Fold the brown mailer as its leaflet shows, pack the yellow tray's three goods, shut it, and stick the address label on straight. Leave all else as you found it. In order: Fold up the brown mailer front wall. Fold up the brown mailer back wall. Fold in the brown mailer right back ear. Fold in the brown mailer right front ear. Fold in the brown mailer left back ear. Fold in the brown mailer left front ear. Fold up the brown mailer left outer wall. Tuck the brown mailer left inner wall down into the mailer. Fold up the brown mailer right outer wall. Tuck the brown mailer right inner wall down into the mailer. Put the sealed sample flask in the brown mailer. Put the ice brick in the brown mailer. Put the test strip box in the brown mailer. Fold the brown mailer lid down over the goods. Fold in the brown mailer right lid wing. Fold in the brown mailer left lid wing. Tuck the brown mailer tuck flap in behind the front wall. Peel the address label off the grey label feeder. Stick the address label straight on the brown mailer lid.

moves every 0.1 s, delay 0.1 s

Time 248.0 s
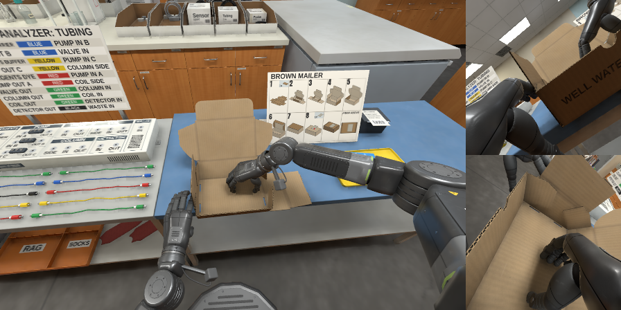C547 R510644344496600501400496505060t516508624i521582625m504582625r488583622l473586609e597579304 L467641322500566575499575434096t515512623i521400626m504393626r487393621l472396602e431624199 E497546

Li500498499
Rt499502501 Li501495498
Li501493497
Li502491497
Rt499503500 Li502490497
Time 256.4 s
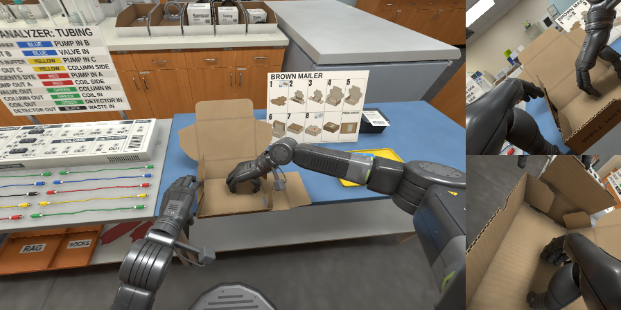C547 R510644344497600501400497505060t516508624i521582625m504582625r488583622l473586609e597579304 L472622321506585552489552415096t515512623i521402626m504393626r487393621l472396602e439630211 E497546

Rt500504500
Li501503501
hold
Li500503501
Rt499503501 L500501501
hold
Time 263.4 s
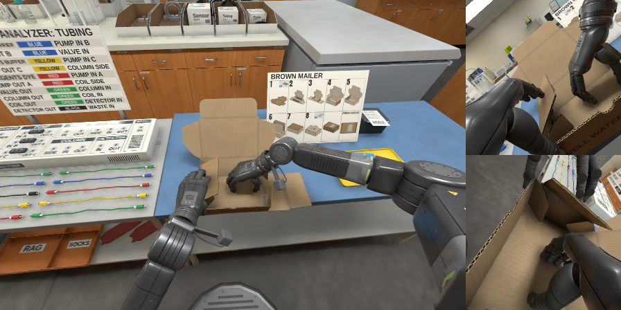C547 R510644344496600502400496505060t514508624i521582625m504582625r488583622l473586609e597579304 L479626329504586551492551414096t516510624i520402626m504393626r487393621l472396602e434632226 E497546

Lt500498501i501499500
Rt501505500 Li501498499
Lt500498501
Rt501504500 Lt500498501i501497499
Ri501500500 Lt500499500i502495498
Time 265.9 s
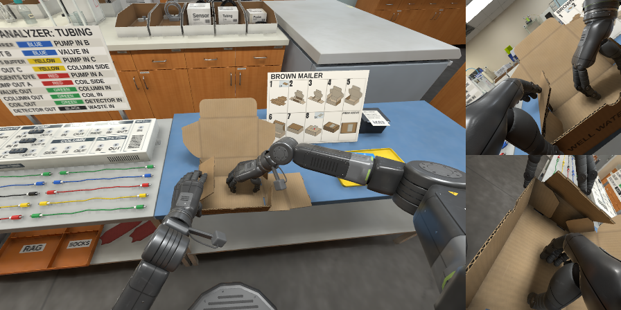C547 R510644344496600501400496504060t514508624i521582625m504582625r488583622l473586609e597579304 L476627329505586551492551415096t515512623i521391623m504393626r487393621l472396602e429631225 E497546

Rt501505501 Li500506502
Rt501504501
hold
Li501506502
R502512498t501505500
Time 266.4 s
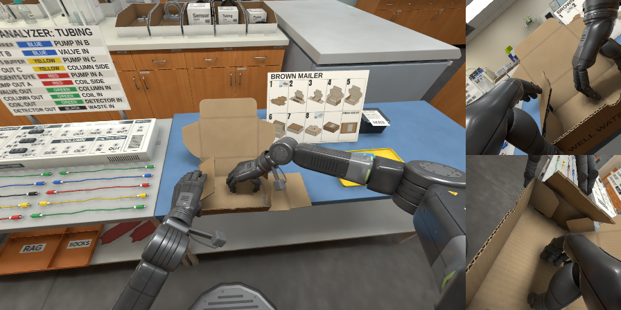C547 R510644344497600501400497505060t514508624i521582625m504582625r488583622l473586609e597579304 L476627329505586551492551415096t515512623i521393623m504393626r487393621l472396602e429631225 E497546

Li501506502
Li501507502
Li500508502
Li500508502
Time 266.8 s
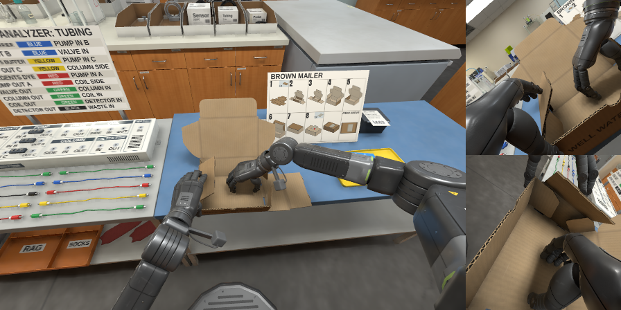C547 R510644344496600501400496505060t514508624i521582625m504582625r488583622l473586609e597579304 L476627329504586551492551415096t515512623i521394624m504393626r487393621l472396602e429631225 E497546

Rt501504501 Li500508502
Li501509503
Ri500500501 Li501511503
hold
Rt501505500i500499500 Li500510502
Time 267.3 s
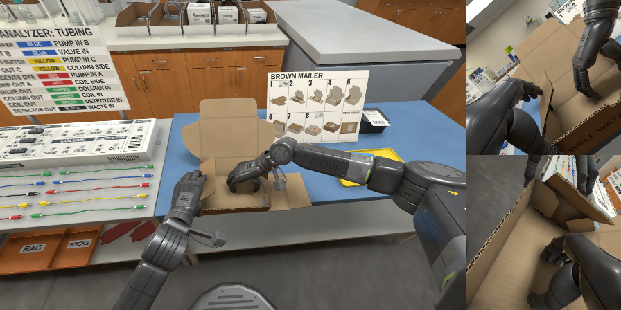C547 R510644344496600501400496505060t514507624i521582625m504582625r488583622l473586609e597579304 L476627329504586551492551415096t515512623i521398625m504393626r487393621l472396602e429631225 E497546

Rt501506500
Rt501507500m500499500 Li500509502
Rt501506500 Li501509502
Li501509502
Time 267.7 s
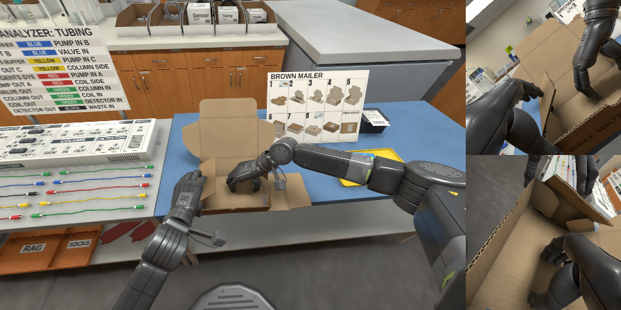C547 R510644344496600501400496505060t514508624i521582625m504582625r488583622l473586609e597579304 L476627329504586551492551415096t515512623i520400626m504393626r487393621l472396602e429631225 E497546

Rt501505500
Rm499500500
Rt501504501
Ri501500500
Rt501503501
hold
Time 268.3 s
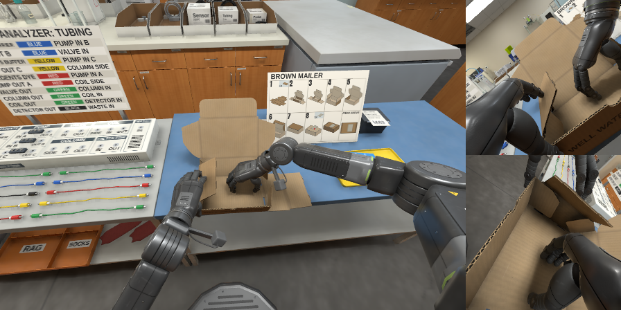C547 R510644344496600501400496505060t514508624i521582625m504582625r488583622l473586609e597579304 L476627329504586551492551415096t515512623i521402626m504393626r487393621l472396602e429631225 E497546

Rt501504500 Li501507501
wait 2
Li501509502
Lt499500500
Rt501504501
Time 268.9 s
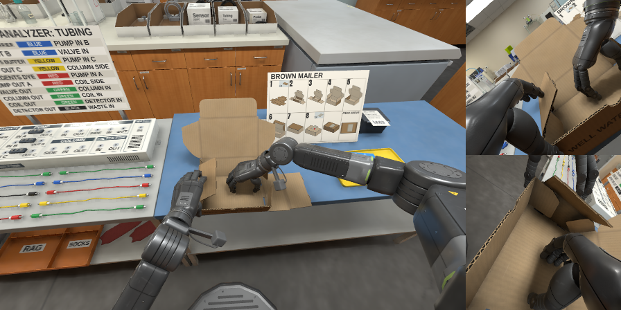C547 R510644344496600501400496505060t514507624i521582625m504582625r488583622l473586609e597579304 L476627329504586551492551415096t515512623i521402626m504393626r487393621l472396602e429631225 E497546

Li500506501
Rt501503501
Rt501504501 Li500505501
hold
Rt501505500i500499500
Rt501506500
Rt501507500i500498500 Li501505501
Rt501506500 Li501504501
Ri500499500
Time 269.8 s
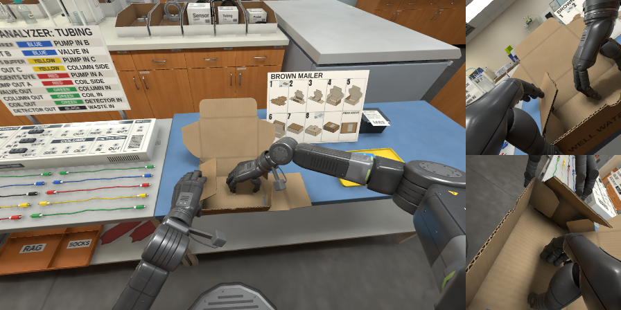C547 R510644344496600501400496505060t514508624i521582625m503582625r488583622l473586609e597579304 L476627329504586551492551415096t515512623i521402626m504393626r487393621l472396602e429631225 E497546

Rt501505500
Li501504501
Rt501504501 Li501503501
Ri500500501 Li500503500
Rt501503501 Li500503500
Li500502500
Rt501505500
Rt501506500i500499500
Li501503501
Li501504501
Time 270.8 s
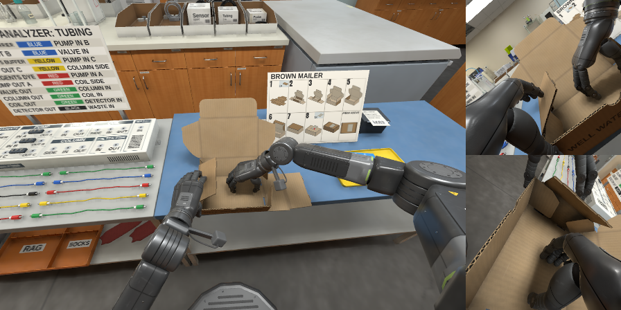C547 R510644344496600501400496505060t514508624i521582625m503582625r488583622l473586609e597579304 L476627329504586551492551414096t515512623i520401626m504393626r487393621l472396602e429631225 E497546

Rt501505501i500499500
Li501505501
Li501505501
hold
Rt502507500
Rt502508500i500498500m501499500
Li501505501
hold
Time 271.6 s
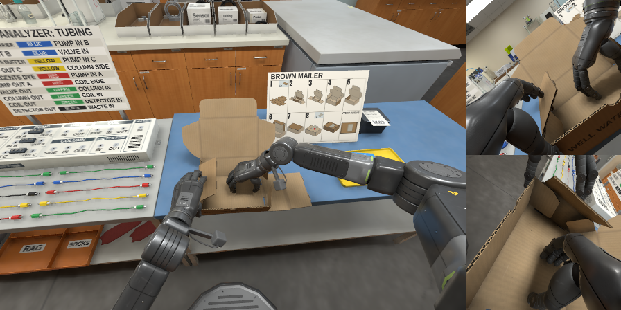C547 R510644344496600501400496504059t514508624i521582625m504582625r488583622l473586609e597579304 L476627329504586551492551414096t515512623i521402626m504393626r487393621l472396602e429631225 E497546

hold
Rt501506500i500498500
Ri500499500m500501500 Li501505501
Rt501505500 Li501506501
Rt501504500
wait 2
Li501506502
Ri500501500
hold
Rt501503500 Li501506501
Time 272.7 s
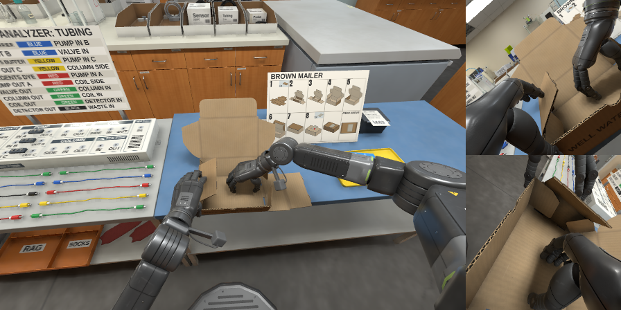C547 R510644344496600501400496504060t514507624i521582625m504582625r488583622l473586609e597579304 L476627329504586551492551415096t515512623i521402627m504393626r487393621l472396602e429631225 E497546

Li501505501
Rt501503501 Li501504500
Li501503500
Li501502500
Li501505502
Rt501504500i500499500 Li501506502
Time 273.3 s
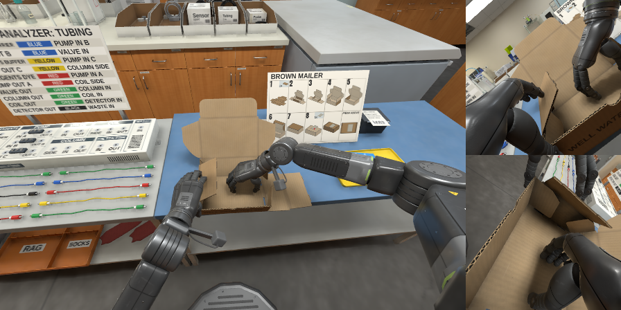C547 R510644344497600501400496505060t514508624i521582625m504582625r488583622l473586609e597579304 L476627329504586551492551414096t515512623i521401626m504393626r487393621l472396602e429631225 E497546

Rt502505500 Li501505501
Li501503500
Li501501500
hold
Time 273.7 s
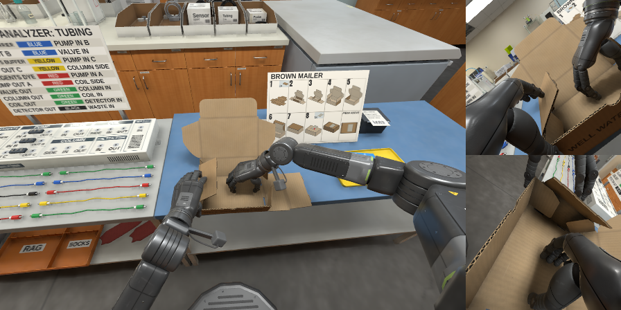C547 R510644344496600501400496504060t514507624i521582625m504582625r488583622l473586609e597579304 L476627329504586551492551414096t515512623i521402626m504393626r487393621l472396602e429631225 E497546

Rt501504501 Li500502500
Ri500500501
Li500503501
Li501505502
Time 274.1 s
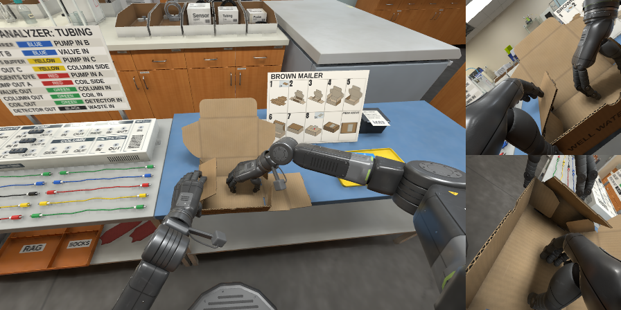C547 R510644344496600501400496504060t514507624i521581626m504582625r488583622l473586609e597579304 L476627329504586551492551414096t515512623i521401626m504393626r487393621l472396602e429631225 E497546

Rt501505500 Li501506502
Rt502506500i500499499 Li501504501
Li501502500
Ri500499500 Li501501500
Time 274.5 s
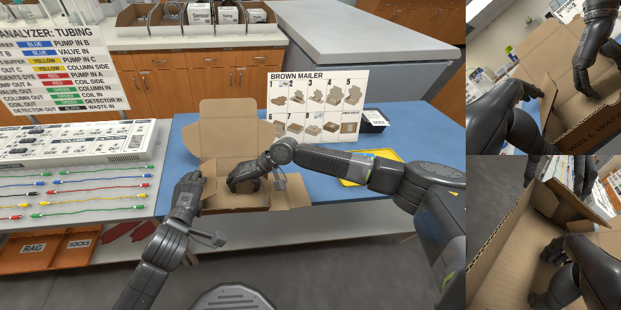C547 R510644344496600501400496504059t514508624i521582625m504582625r488583622l473586609e597579304 L476627329505586551492551414096t515512623i521402626m504393626r487393621l472396602e429631225 E497546

Li501501500
Rt501504501
Ri500501500
Li501502501
Rt501503500 Li501503501
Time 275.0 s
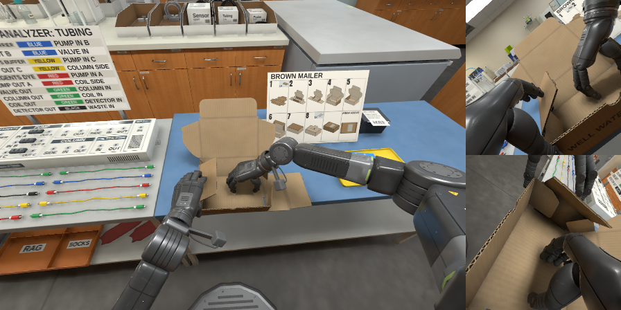C547 R510644344497600501400497505059t514508624i521581625m504582625r488583622l473586609e597579304 L476627329504586551492551414096t515512623i521401626m504393626r487393621l472396602e429631225 E497546

Rt501504500i501500500 Li501502500
Rt502505500
hold
Rt501504500 Li501504501
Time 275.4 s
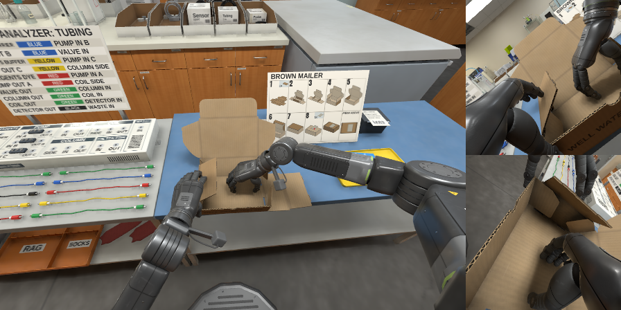C547 R510644344496600501400496505059t514508624i521581625m504582625r488583622l473586609e597579304 L476627329504586551492551414096t515512623i521401625m504393626r487393621l472396602e429631225 E497546

Li501505502
Rt501503501 Li501506502
Ri500501501 Li501504501
Li501502500
Ri500501500
Rt501504500i500501500
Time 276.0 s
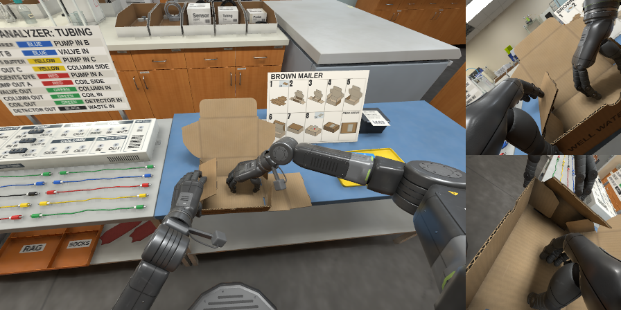C547 R510644344496600501400496505059t514508624i521581626m504582625r488583622l473586609e597579304 L476627329504586551492551414096t515512623i521401626m504393626r487393621l472396602e429631225 E497546

Rt501506500i500500499 Li501504501
hold
Rt501505500 Li501505501
Ri500500501 Li501504501
Rt501504501 Li501504501
Li501505501
Rt501503500i500501500 Li501504501
